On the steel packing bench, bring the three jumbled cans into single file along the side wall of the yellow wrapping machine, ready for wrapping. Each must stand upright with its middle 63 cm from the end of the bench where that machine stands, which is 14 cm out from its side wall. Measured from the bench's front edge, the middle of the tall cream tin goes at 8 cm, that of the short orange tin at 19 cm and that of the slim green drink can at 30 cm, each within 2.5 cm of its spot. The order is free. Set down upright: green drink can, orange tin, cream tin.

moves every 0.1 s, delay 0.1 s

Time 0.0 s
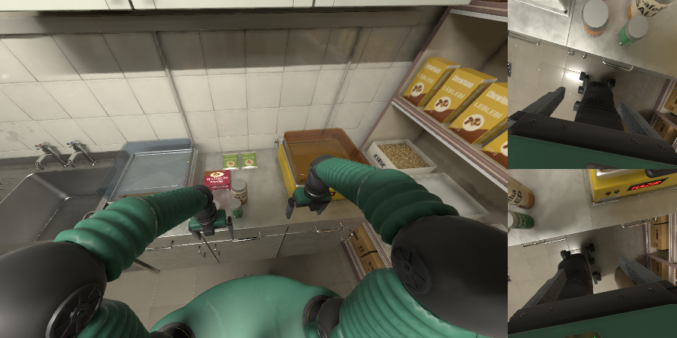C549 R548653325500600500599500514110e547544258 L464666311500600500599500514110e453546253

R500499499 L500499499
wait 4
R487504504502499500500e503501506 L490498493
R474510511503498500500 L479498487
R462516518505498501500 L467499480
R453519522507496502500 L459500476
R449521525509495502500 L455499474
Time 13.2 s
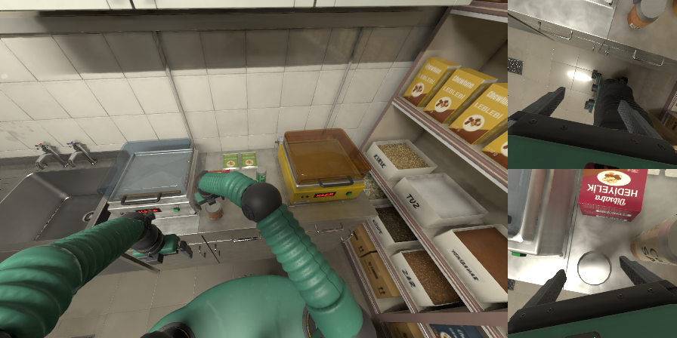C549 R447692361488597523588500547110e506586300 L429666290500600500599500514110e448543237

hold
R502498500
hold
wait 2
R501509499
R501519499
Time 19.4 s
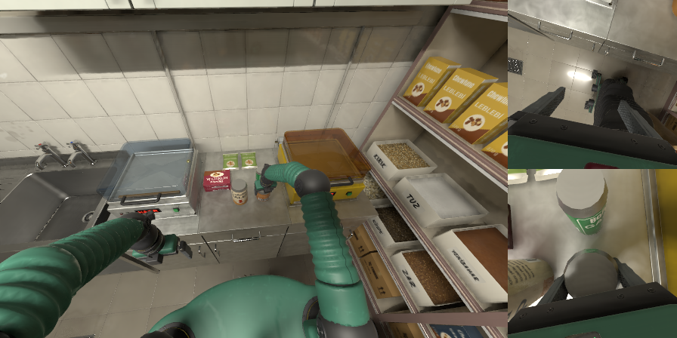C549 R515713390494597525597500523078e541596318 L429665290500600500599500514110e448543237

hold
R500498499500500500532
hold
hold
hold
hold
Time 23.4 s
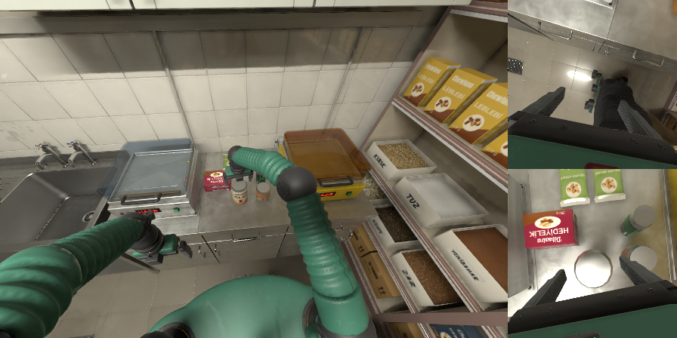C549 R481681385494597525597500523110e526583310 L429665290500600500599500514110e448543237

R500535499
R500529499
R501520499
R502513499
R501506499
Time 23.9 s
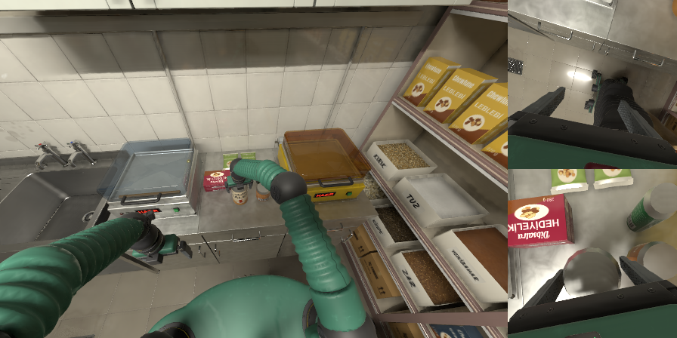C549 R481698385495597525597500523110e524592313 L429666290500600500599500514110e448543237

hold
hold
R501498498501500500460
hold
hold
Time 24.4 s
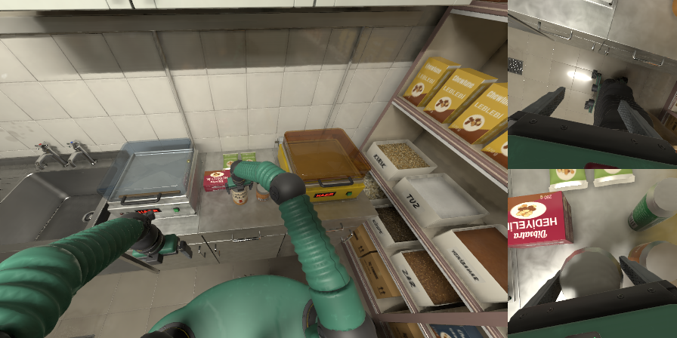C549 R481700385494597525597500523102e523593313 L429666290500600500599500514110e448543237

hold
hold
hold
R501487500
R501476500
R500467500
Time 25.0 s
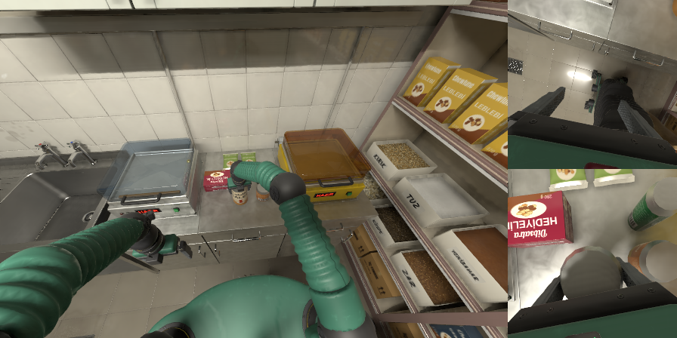C549 R482700385495597525597499523089e524592313 L429666290500600500599500514110e448543237

R501465497
R501475497
R501487498
hold
hold
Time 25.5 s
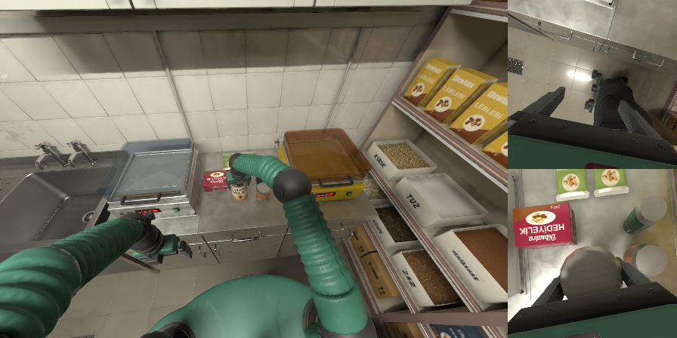C549 R481689385495597525597500523089e525586310 L429665290500600500599500514110e448543237

hold
hold
R501494497
hold
R501494498
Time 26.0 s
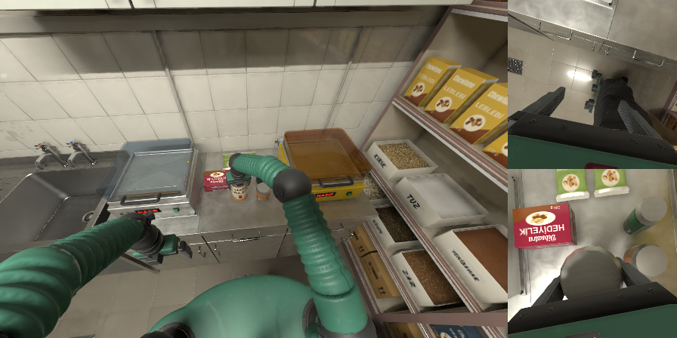C549 R481689385495597525597500523089e525586310 L429665290500600500599500514110e448543236

hold
hold
R508495487
R515495474
R525495462
R530494456
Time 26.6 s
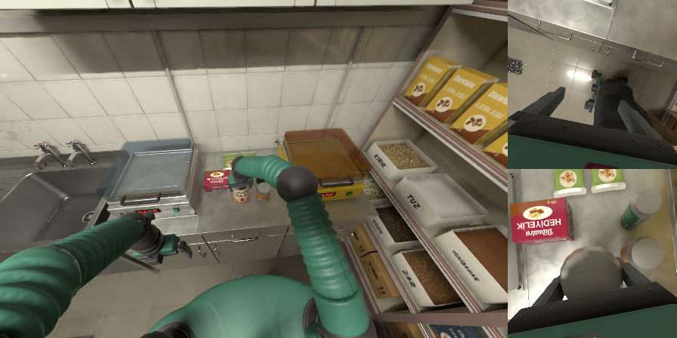C549 R485689378494596526597500523089e527581307 L429666290500600500599500514110e448543236

R538495457e519471484
R542496463
R547497475
R550498486
R545503497
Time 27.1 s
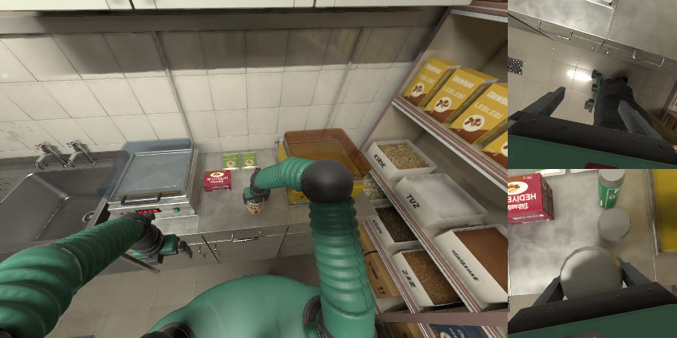C549 R505689362494596526597500523089e536566299 L429666290500600500599500514110e448543237

R535510503
R521516503
R509518500
R501514498
R500508498
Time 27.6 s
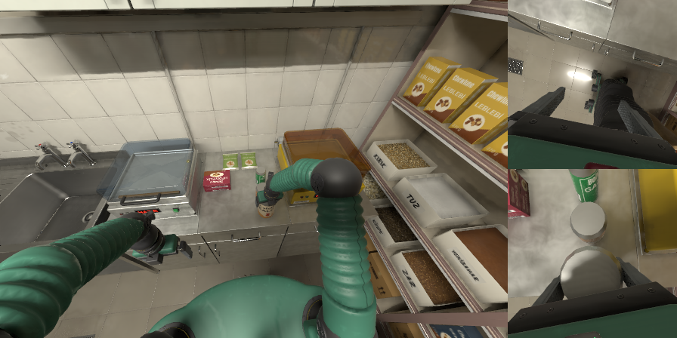C549 R517698362494597526597500523089e541569302 L429666290500600500599500514110e448543236

R499502498500500500500
hold
hold
hold
R500498498500500500521
hold
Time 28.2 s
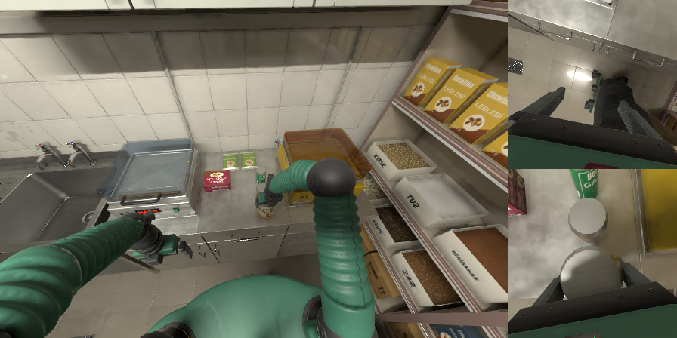C549 R517700363494597525597500523089e541570303 L429666290500600500599500514110e448543237

hold
hold
R501493499
R501482499
R501468498
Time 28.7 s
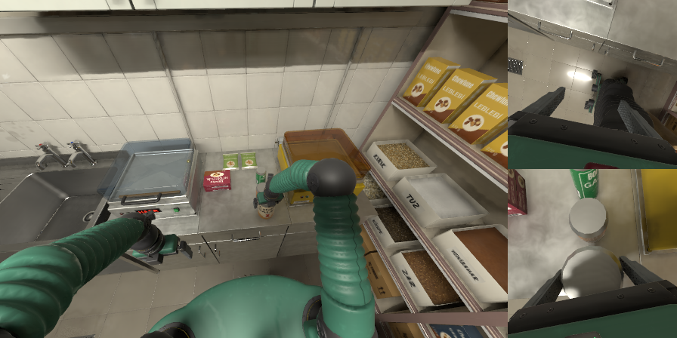C549 R517699363494597525597500523110e542570304 L429666290500600500599500514110e448543237

R500456498
R500449496
R501448493
R502452485
R502459475
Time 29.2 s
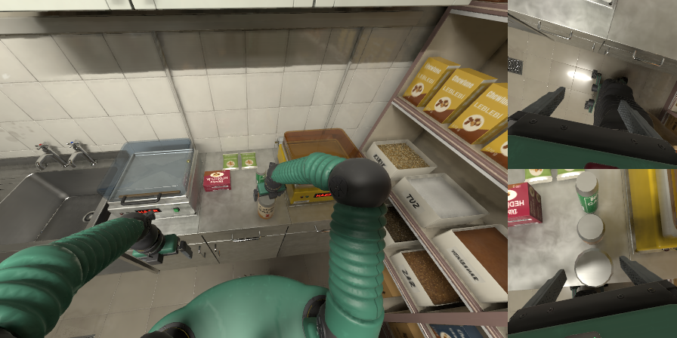C549 R518678362494596526597500523110e547559292 L429666290500600500599500514110e448543237

R503469471
R502479475
R502488484
R501495493
hold
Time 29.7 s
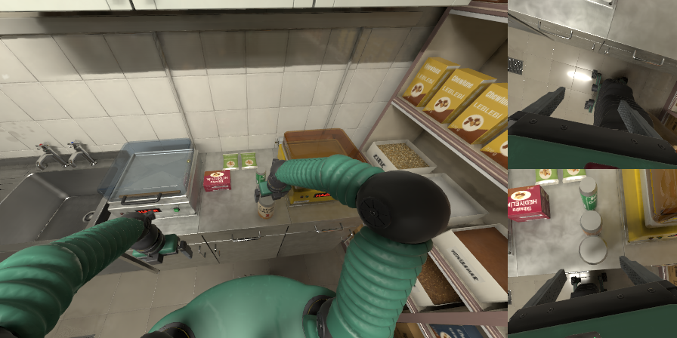C549 R519664351494596526597500523110e549550278 L429666291500600500599500514110e448543238

hold
hold
hold
hold
hold
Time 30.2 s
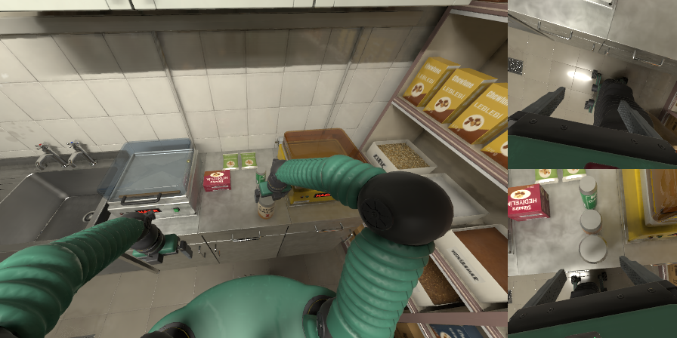C549 R519664351494597525597500523110e549550277 L429666291500600500599500514110e448543238

R500499499
hold
hold
hold
hold
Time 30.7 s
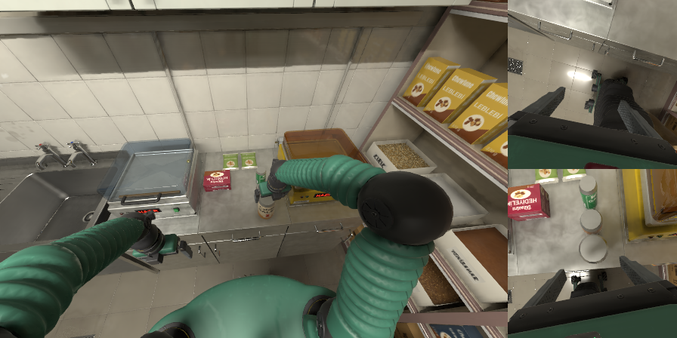C549 R518664351494597525597500523110e549550277 L429666291500600500599500514110e448543238

hold
hold
hold
hold
hold
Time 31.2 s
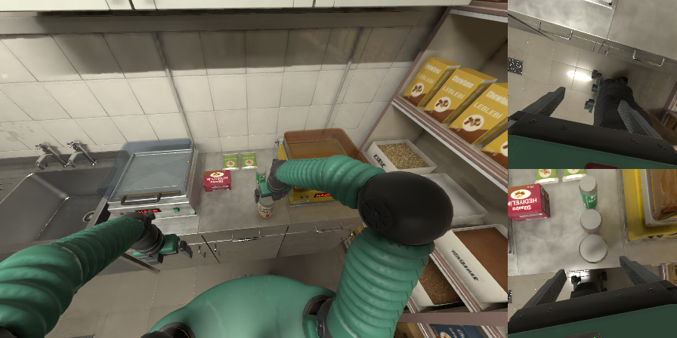C549 R518664351494597525597500523110e549550277 L429666291500600500599500514110e448543238

done
